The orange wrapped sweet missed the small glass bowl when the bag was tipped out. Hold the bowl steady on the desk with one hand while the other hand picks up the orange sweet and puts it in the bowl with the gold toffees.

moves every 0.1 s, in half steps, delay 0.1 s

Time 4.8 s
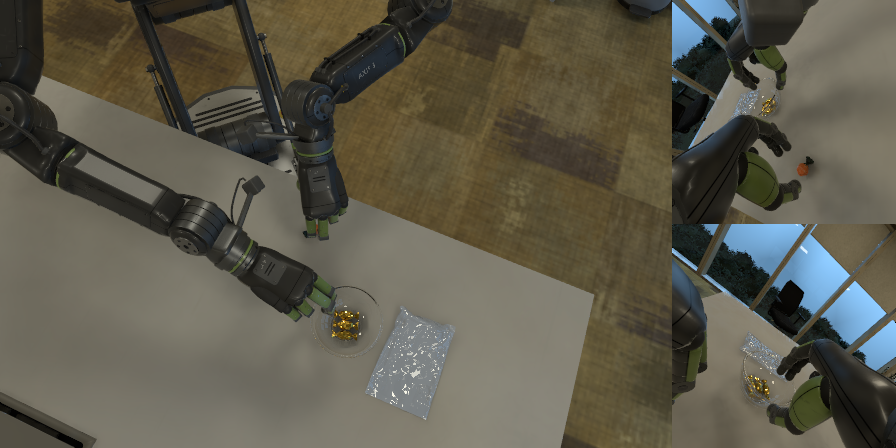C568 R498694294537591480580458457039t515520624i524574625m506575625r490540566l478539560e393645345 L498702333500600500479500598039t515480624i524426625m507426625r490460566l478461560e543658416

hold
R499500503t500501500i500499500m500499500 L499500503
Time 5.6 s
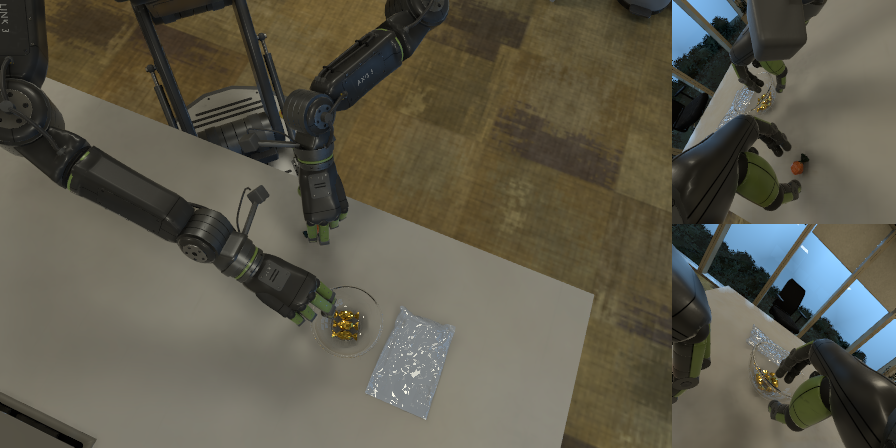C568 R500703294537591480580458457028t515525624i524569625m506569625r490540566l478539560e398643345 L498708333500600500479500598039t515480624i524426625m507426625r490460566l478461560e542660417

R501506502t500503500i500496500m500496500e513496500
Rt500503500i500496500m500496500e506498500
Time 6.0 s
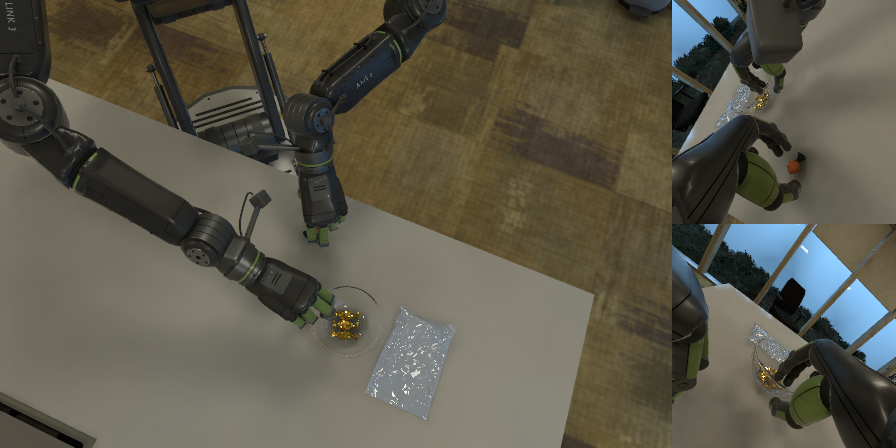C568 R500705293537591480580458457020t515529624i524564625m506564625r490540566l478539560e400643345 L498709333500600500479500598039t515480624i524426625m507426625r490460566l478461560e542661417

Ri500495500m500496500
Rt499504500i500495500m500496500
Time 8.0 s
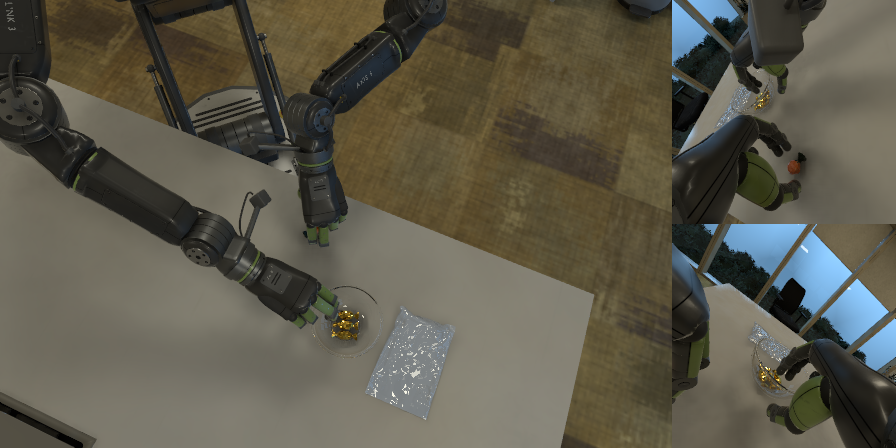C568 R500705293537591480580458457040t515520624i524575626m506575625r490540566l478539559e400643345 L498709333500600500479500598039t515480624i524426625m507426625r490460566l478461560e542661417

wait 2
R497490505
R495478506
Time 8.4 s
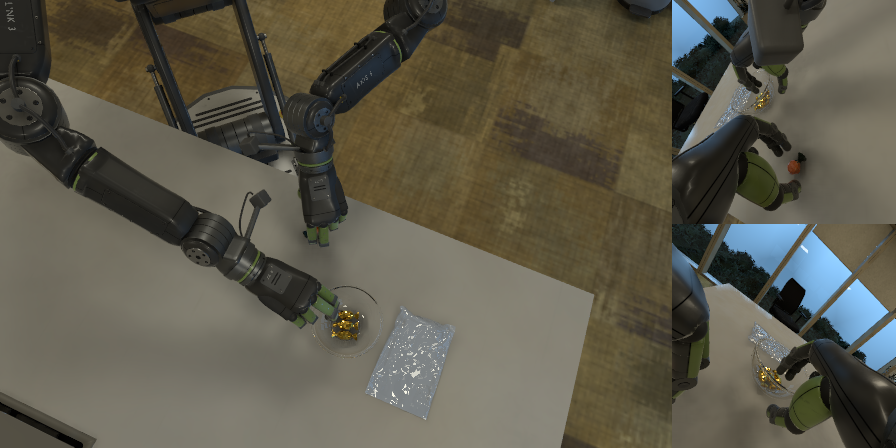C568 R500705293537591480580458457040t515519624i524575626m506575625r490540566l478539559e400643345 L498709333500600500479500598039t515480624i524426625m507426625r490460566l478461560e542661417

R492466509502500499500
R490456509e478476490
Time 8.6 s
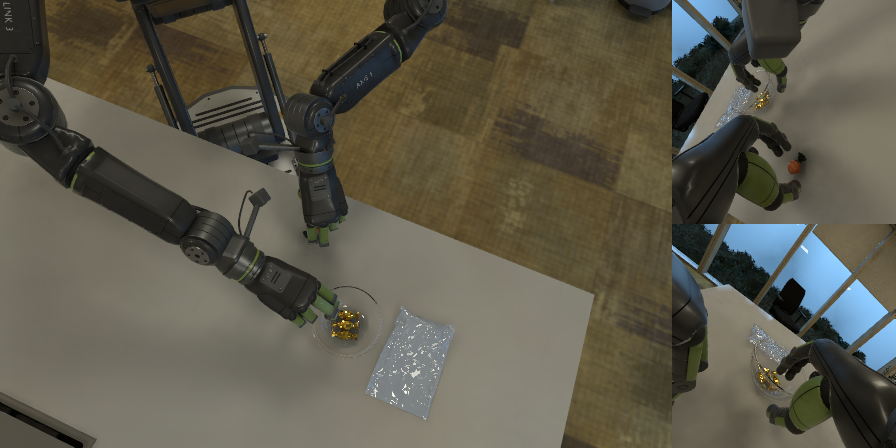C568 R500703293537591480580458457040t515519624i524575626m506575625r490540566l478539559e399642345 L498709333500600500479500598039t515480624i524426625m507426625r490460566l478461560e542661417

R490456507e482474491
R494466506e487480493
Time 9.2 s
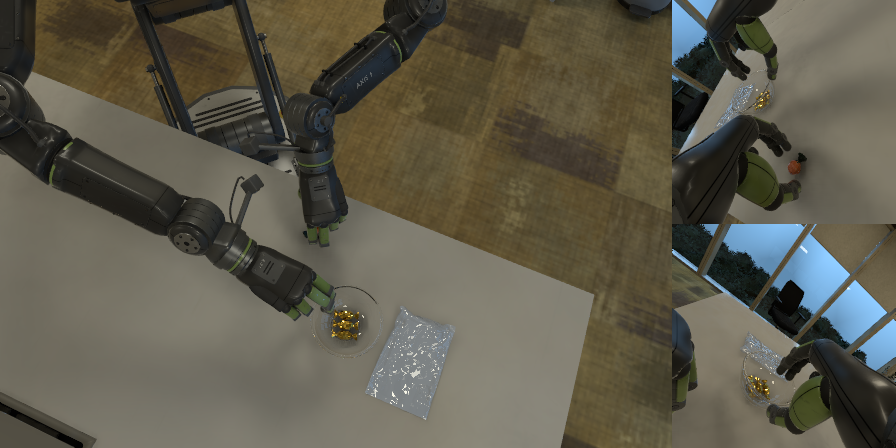C568 R498694294537591481580458457040t515519624i524575626m506575625r490540566l478539559e394638343 L498709333500600500479500598039t515480624i524426625m507426625r490460566l478461560e542661417

hold
R499506503t500506500i500494500m500495500
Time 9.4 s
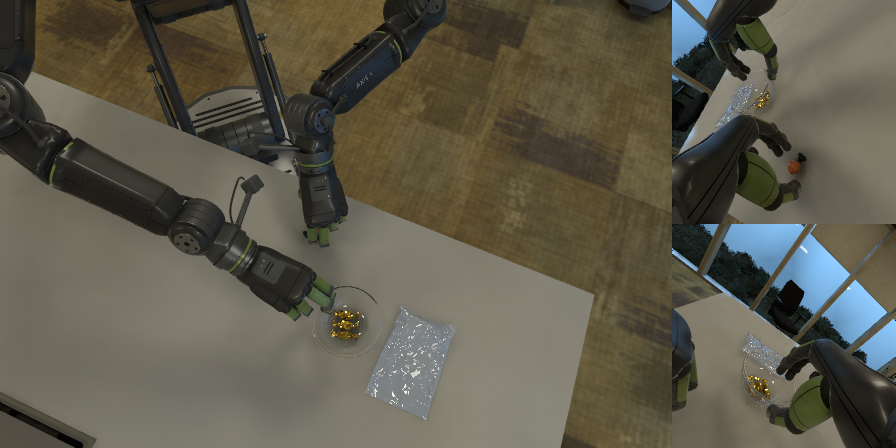C568 R498694294537591481580458457040t515519624i524575626m506575625r490540566l478539559e394638343 L498710333500600500479500598039t515480624i524426625m507426625r490460566l478461560e542661417

R502520499
R506534498497500499500i500493500m500495500
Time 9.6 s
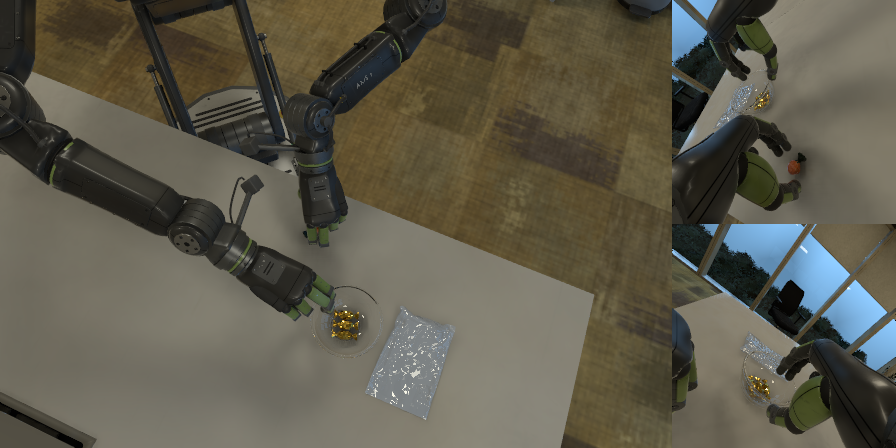C568 R498695294537591481580458457038t515520624i524574626m506574625r490540566l478539559e394638343 L498709333500600500479500598039t515480624i524426625m507426625r490460566l478461560e542661417

R510540499t500505500i500493500m500495500e530512507
R508538499t500504500i500493500m500495500e531504505
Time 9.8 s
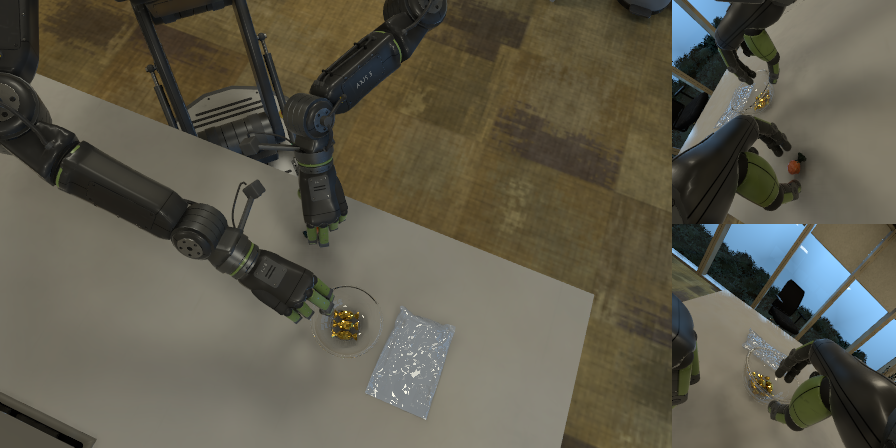C568 R498697294537591481580458457031t515524624i524570626m506571625r490540566l478539559e396640344 L498709333500600500479500598039t515480624i524426625m507426625r490460566l478461560e542661417

R506526498t500504500i500493500m500495500e527504504
R500514500t500504500i500493499m500495500e516504505
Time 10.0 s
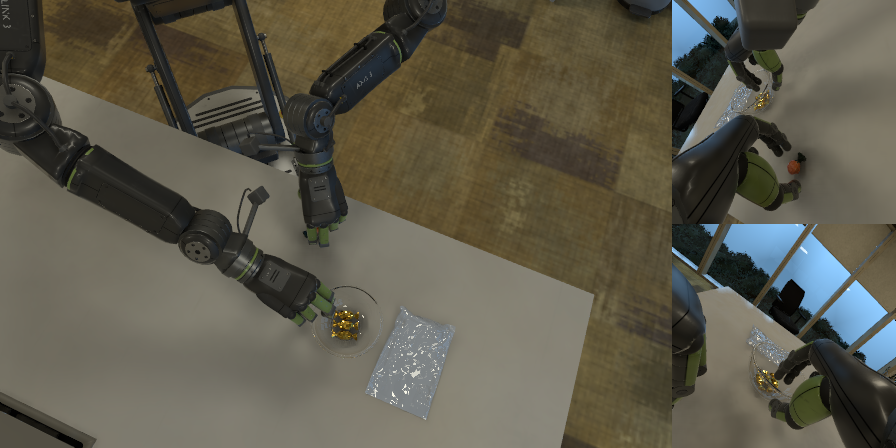C568 R500703293538590480580457458023t515527624i524564626m506567625r490540566l478539559e400640344 L498710333500600500479500598039t515480624i524426625m507426625r490460566l478461560e542661417

R499502503t500504500i500493499m500495500e509500503
Rt500504500i500494500m500495500e504500501
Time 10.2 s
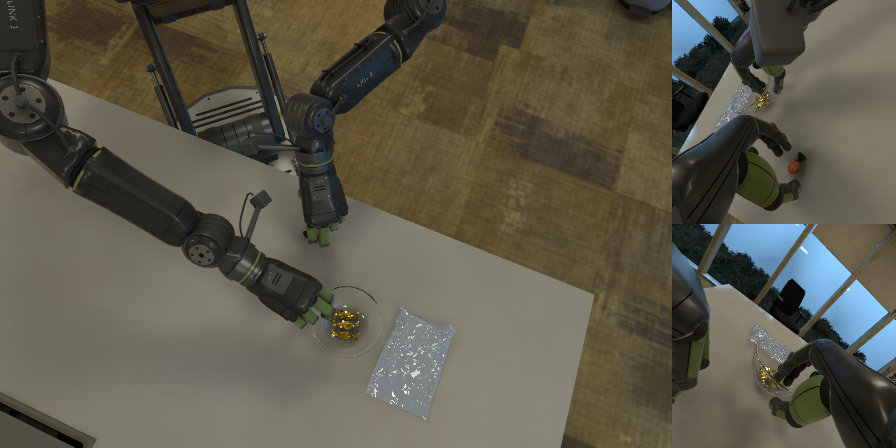C568 R500705293538590480580457458019t515528624i524561626m506565625r490540566l478539559e401641344 L498710333500600500479500598039t515480624i524426625m507426625r490460566l478461560e542661417

Rt500505500i500495500m500495500
Rt500505500i500495500m500495500
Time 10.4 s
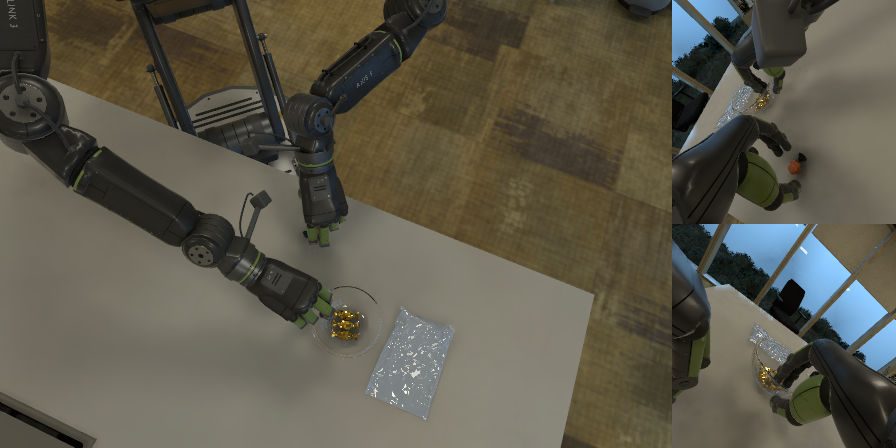C568 R500705293538590480580457458013t515531624i524557625m506562625r490540566l478539559e401641345 L498709333500600500479500598039t515480624i524426625m507426625r490460566l478461560e542661417

Rt500505500i499499500m500495500
Rt500505500m500495500
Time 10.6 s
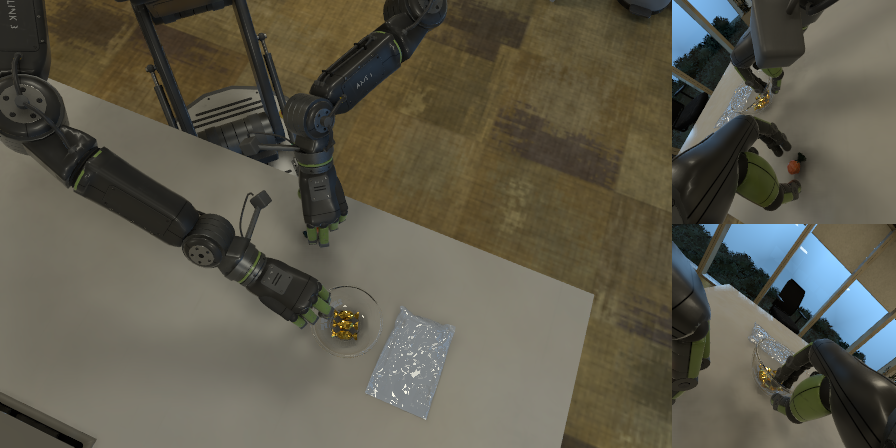C568 R500705293538590480580457458006t515535625i524554626m506558625r490540566l478539559e401641345 L498710333500600500479500598039t515480624i524426625m507426625r490460566l478461560e542661417

Rt500505500m500495500
Rt500502499i500497499m500499499
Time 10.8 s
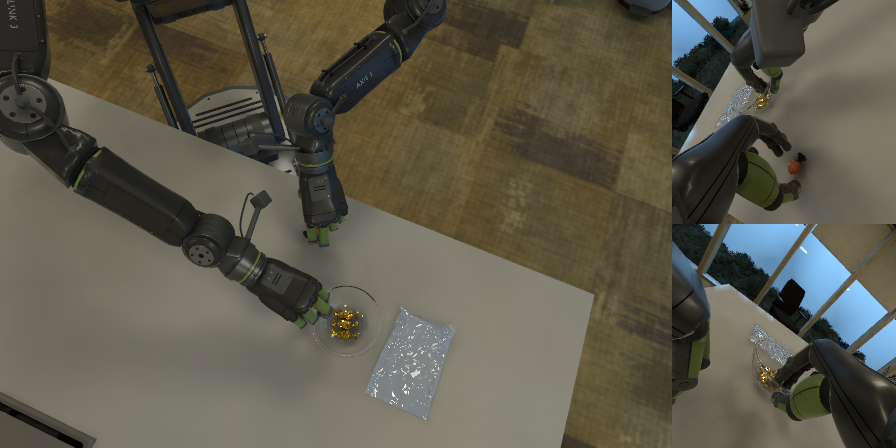C568 R500705293538590480580457458003t515537625i524554626m506555625r490540566l478539559e401641345 L498709333500600500479500598039t515480624i524426625m507426625r490460566l478461560e542661417

Rt500506497i500495498m500498498r500501498l501500499
Rr500500497l501500497
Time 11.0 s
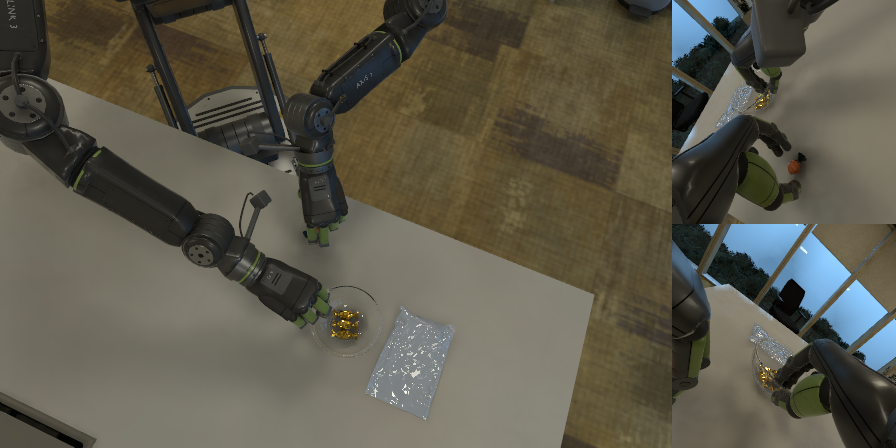C568 R500705293538590480580457458002t515537625i524554626m507554626r490540566l478539559e401641345 L498709333500600500479500598039t515480624i524426625m507426625r490460566l478461560e542661417

Rt500507498m499497499
Ri499496499r500500497
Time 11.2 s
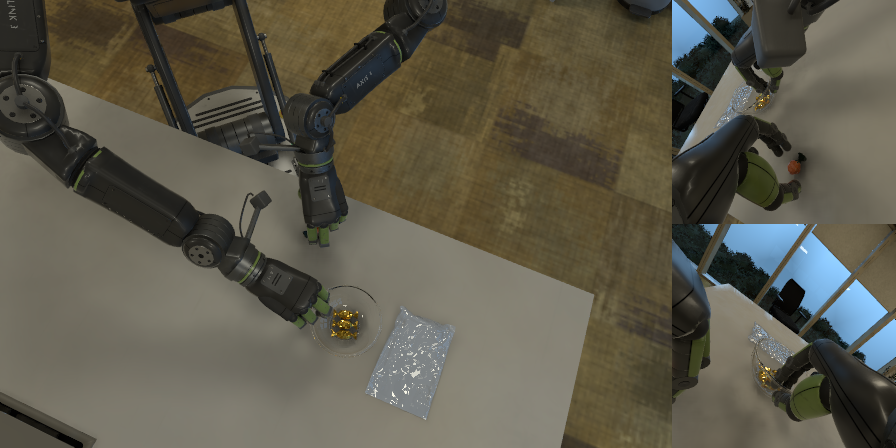C568 R500705293538590480580457457001t515538624i524553625m507554625r490540564l479539558e401641345 L498710333500600500479500598039t515480624i524426625m507426625r490460566l478461560e542661417

Rr500500497l500500498 L499500503
Rt501507498l500500498 L498506501500502500500
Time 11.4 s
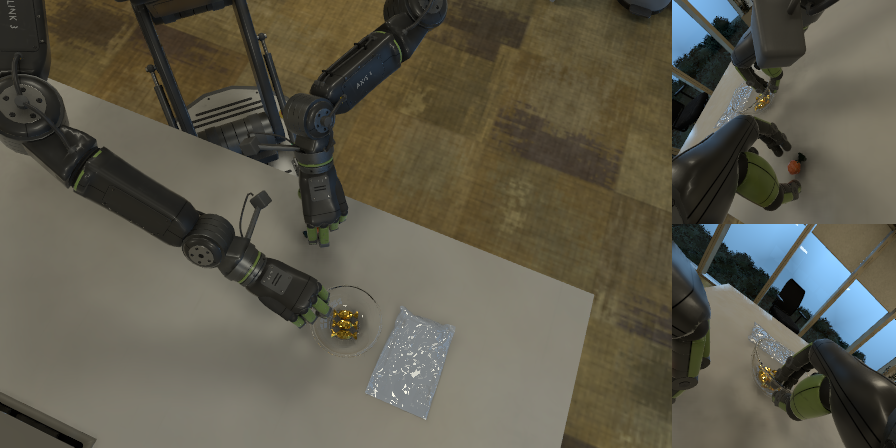C568 R500705293538590480580457457001t515538624i524553625m506554625r490540563l479539557e401641345 L498709333500600500479500598039t515480624i524426625m507426625r490460566l478461560e542661417

Rr500500497l500501498 L500510500
L498510501
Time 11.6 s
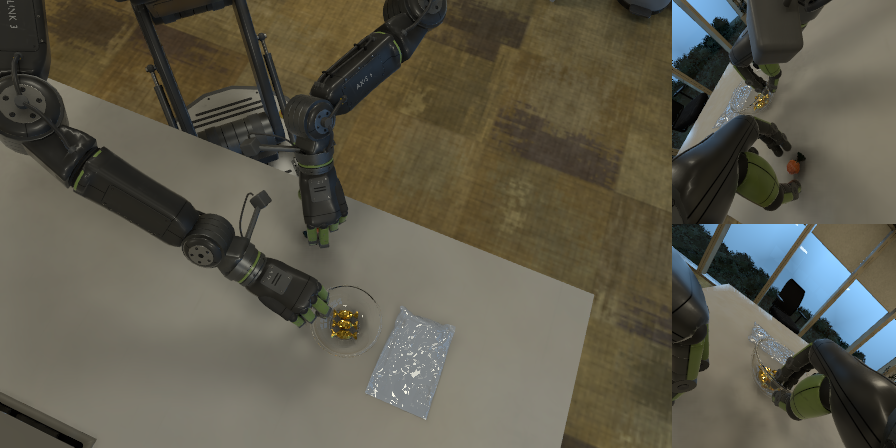C568 R500705293538590480580457457001t515538624i524553626m506554625r490540561l479539555e401641345 L498711333500600500479500598039t515480624i524426625m507426625r490460566l478461560e541661417

L498508501
Rr500501499l500501498 L498508501
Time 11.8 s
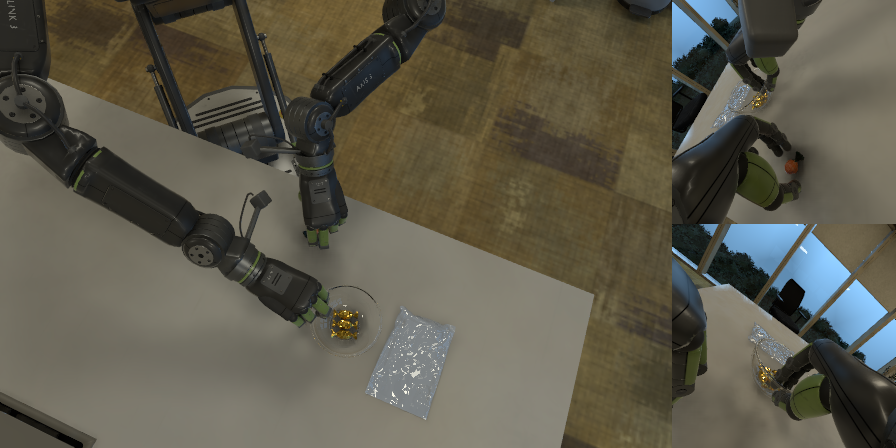C568 R500705293538590480580457457001t515538624i524553626m506554625r490540560l478540554e401641345 L498712332500600500480500598039t515480624i524426625m507426625r490460566l478461560e541662417

L501508502
L501506502
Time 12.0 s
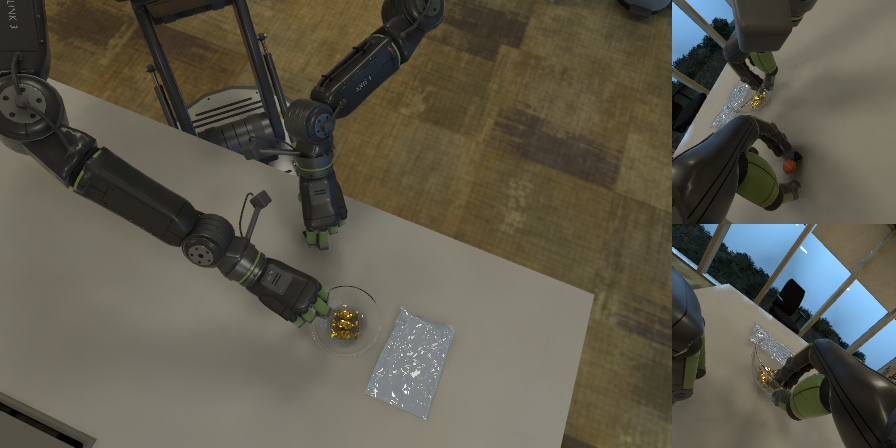C568 R500705293538590480580457457001t515538624i524553626m506554625r490540559l478541553e401641345 L498713332500600500480500598039t515480624i524426625m507426625r490460566l478461560e541662417

Rr500501499 L501506502
L499504503
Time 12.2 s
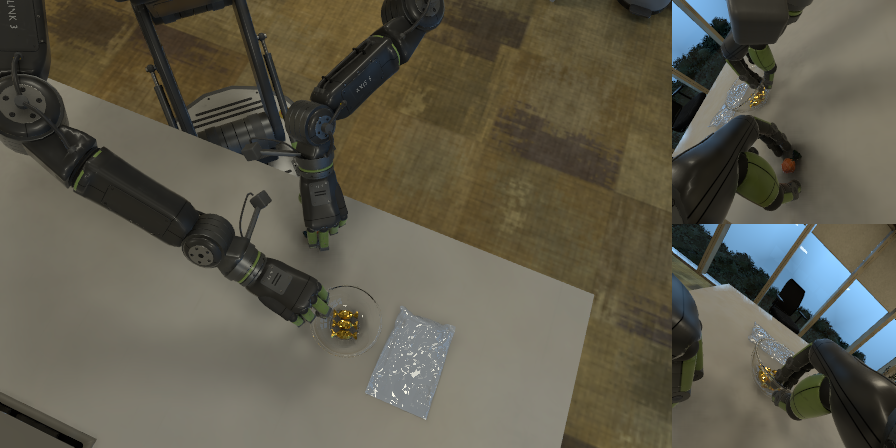C568 R500705293538590480580457458001t515538624i524553626m506554625r490541559l478541552e401641345 L498714332500600500479500598039t515480624i524426625m507426625r490460566l478461560e541663418

L499498503
hold
hold
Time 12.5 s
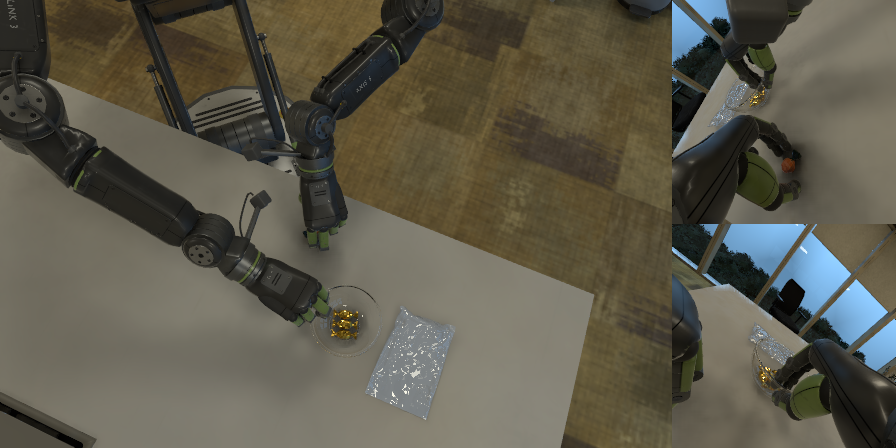C568 R500705293538590480580457458001t515538624i524553626m506554625r490541558l478541552e401641345 L498714333500600500479500598039t515480624i524426625m507426625r490460566l478461560e541663418

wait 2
Lt500501500
Lt500496500i500504500m500504500
hold
L499496503i500505500m500504500
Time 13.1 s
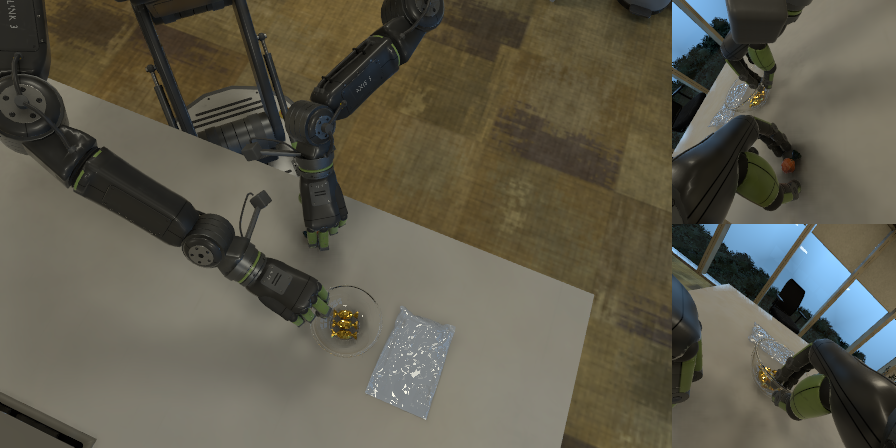C568 R500705293538590480580457458001t515538624i524553626m506554625r490542558l478541552e401641345 L498714332500600500480500598037t515479624i524428625m507428625r490460566l478461560e541663418

Lt500496500i500504500m500504500
Lt500497500i500504500m500504500
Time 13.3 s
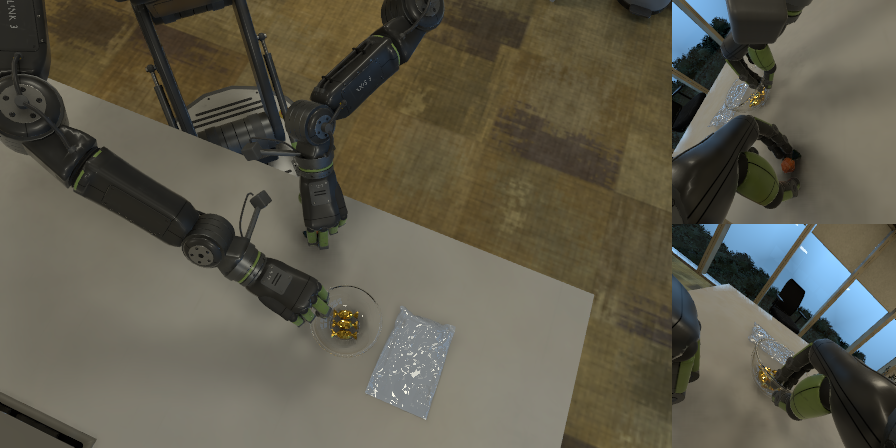C568 R500705293538590480580457458001t515538624i524553626m506554625r490542558l478541552e401641345 L498714333500600500480500598032t515477624i524430625m507430625r490460566l478461560e541663418

Lt500497500i500504500m500504500
Lt500497500i500505500m500504500
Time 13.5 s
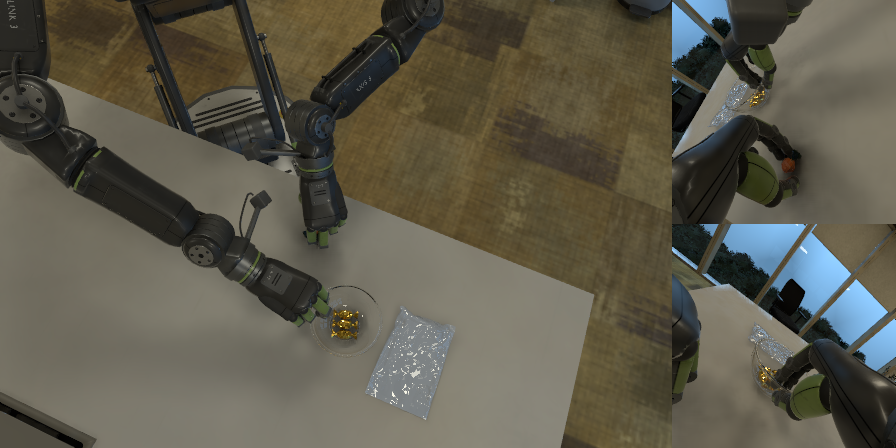C568 R500705293538590480580457458001t515538624i524553626m506554625r490542558l478541552e401641345 L498714333500600500479500598027t515475624i524433625m507433625r490460566l478461560e541663418

Lt500497500i500505500m500504500
Lt500496500i500505500m500504500
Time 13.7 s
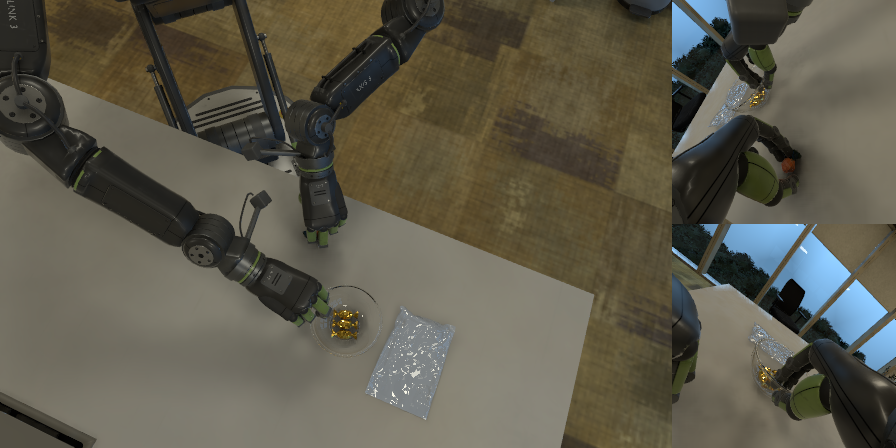C568 R500705293538590480580457458001t515538624i524553626m506554625r490542558l478541552e401641345 L498714333500600500479500598023t515473624i524436625m507435625r490460566l478461560e541663418

Lt500496500i500505500m500504500
Lt500496500i500505500m500504500
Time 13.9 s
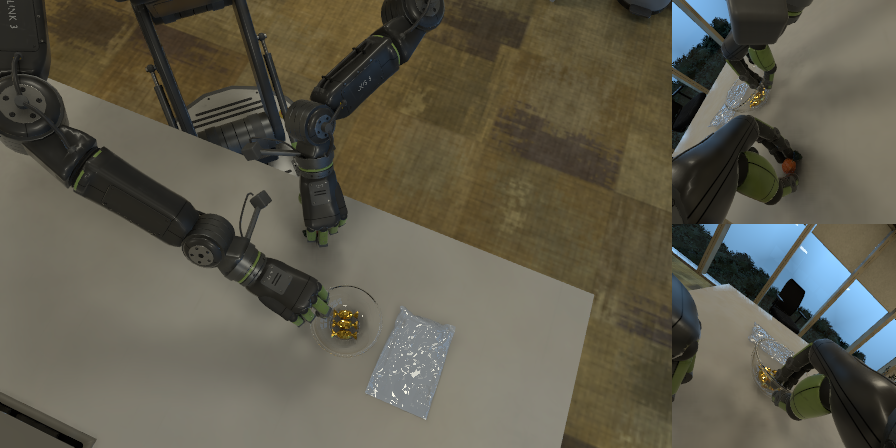C568 R500705293538590480580457458001t515538624i524553626m506554625r490542558l478541552e401641345 L498714333500600500479500598019t515472624i524438625m507437625r490460566l478461560e541663418

L498492501t500496500i500505500m500504500
L498486501t500499500i500501500m499500500
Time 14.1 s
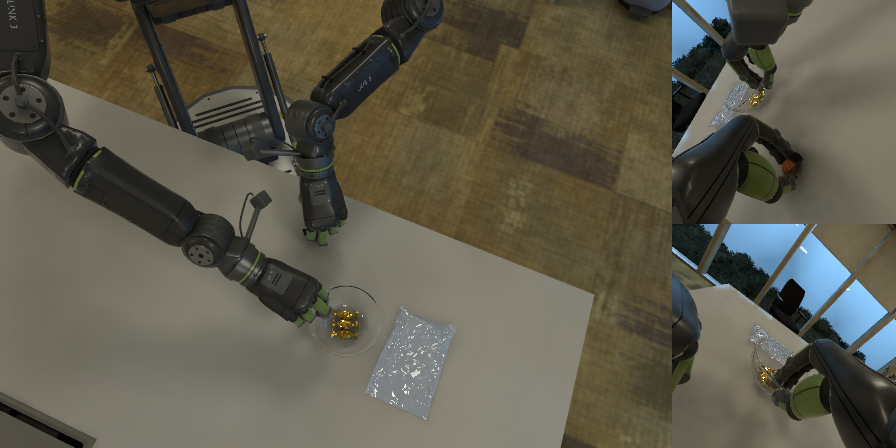C568 R500705293538590480580457458001t515538624i524553626m506554625r490542558l478541552e401641345 L498713333500600500479500598015t515470624i524441626m507439625r490460566l478461560e541663418

L499474498t500494498i499502499m499501499r500500498l501500498
L501466497r500500497
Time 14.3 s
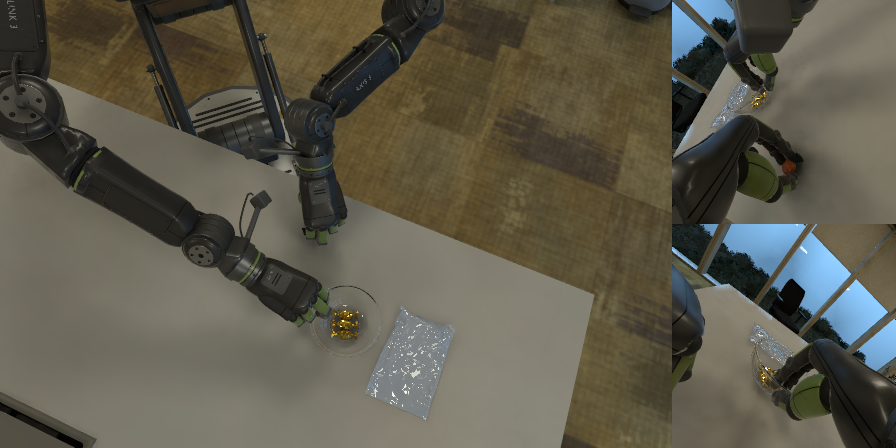C568 R500705293538590480580457458001t515538624i524553626m506554625r490542558l478541552e401641345 L498712332500600500480500598015t515471625i524441626m506439625r490460566l478461560e541662418

L502458493t501493498i499504499m500504499l501500497
L503456489t501494499r500500497
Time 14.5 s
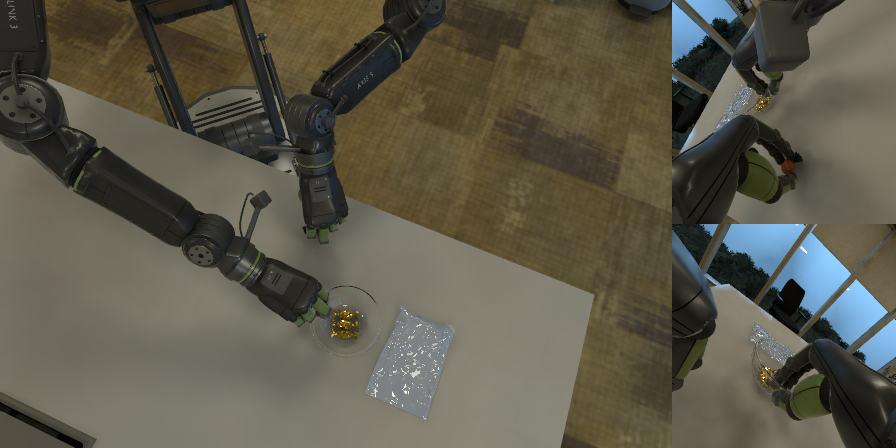C568 R500705293538590480580457458001t515538624i524553626m506554625r490542558l478541552e401641345 L498709332500600500479500598014t515469624i524441626m506439625r490460565l479461558e541661417

L499470492r500500497l500500498
Ll500500498
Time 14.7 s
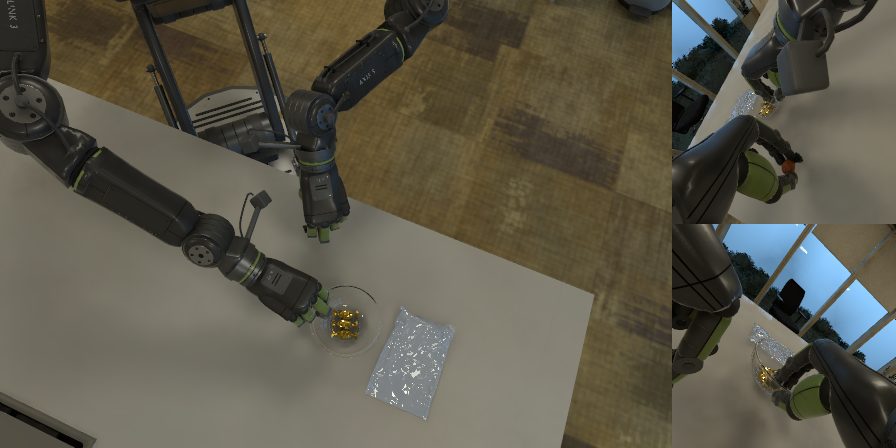C568 R500705293538590480580457458001t515538624i524553626m506554625r490542558l478541552e401641345 L499703330500600500479500598014t515469624i523441626m506440625r490460563l479461557e542659416

Lr500499497l500499498
hold
L502496499
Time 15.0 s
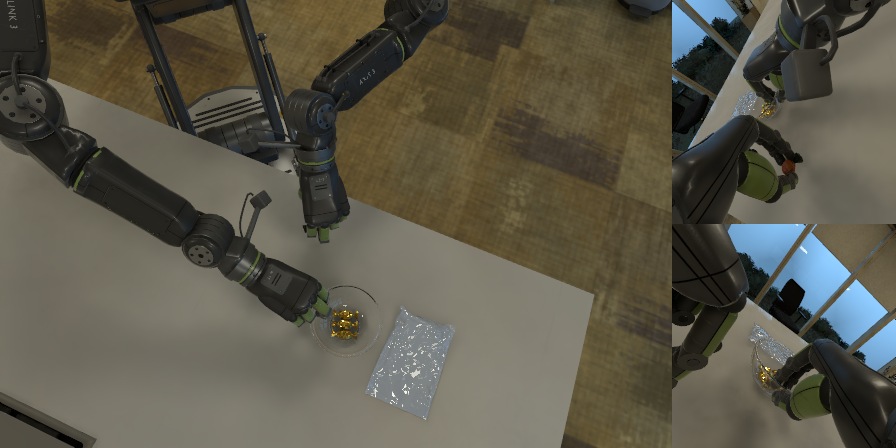C568 R500705293538590480580457458001t515538624i524553626m506554625r490542558l478541552e401641345 L498703330500600500479500598014t515470624i523442626m506440625r490460561l479460555e542659415

L510488491497504499500
L518480477493508498500
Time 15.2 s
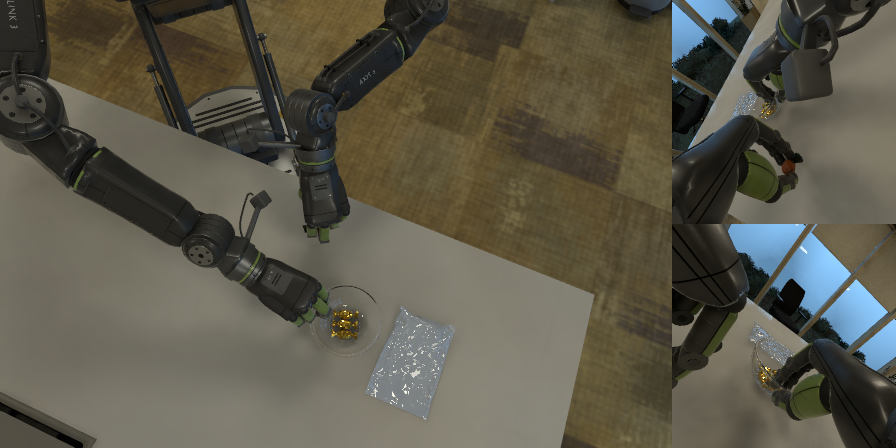C568 R500705293538590480580457458001t515538624i524553626m506554625r490542558l478541552e401641345 L499703330500600500480500598014t515470624i523442626m506440625r490459560l479460554e542659415

L532470461487512498500
L543462444481516500500
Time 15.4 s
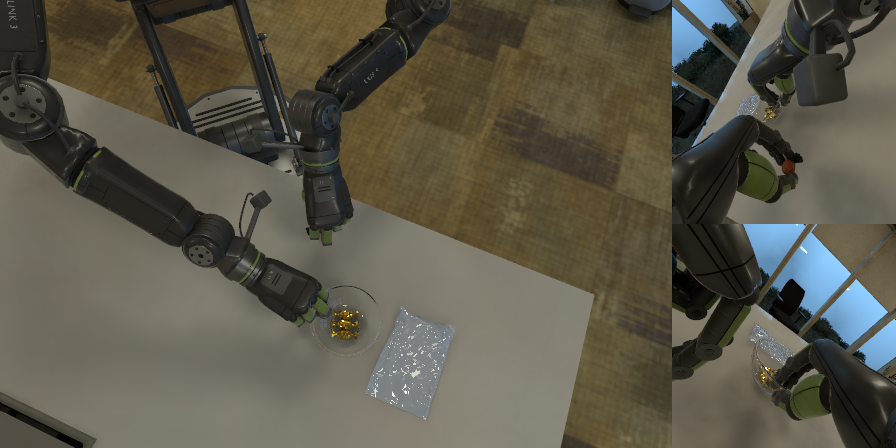C568 R500705293538590480580457458001t515538624i524553626m506554625r490542558l478541552e401641345 L501701328501600498482503598014t515470624i523442626m506440625r490459560l479460554e542658415

L547458430479520498500e510472493
L545460418476522497500e500472481
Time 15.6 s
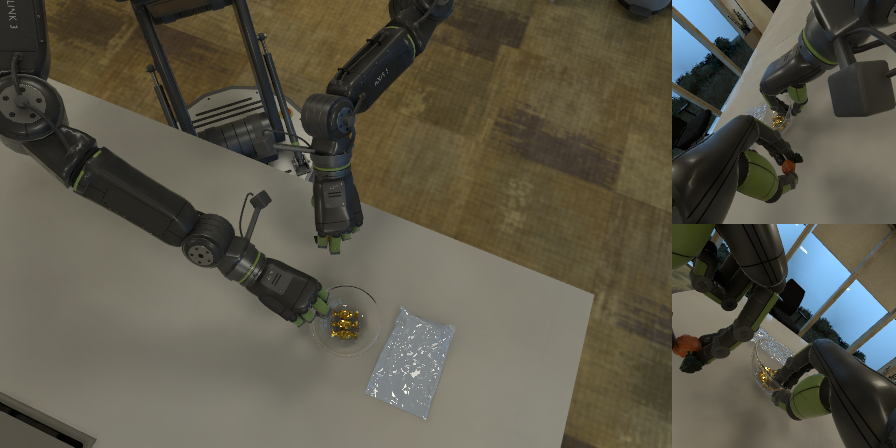C568 R500705293538590480580457458001t515538624i524553626m506554625r490542558l478541552e401641345 L505698321501600491488509599014t515470624i523442626m506440625r490459560l479460554e544656415

L537468406476520497500e485478467
L527482401479518498500e467482454
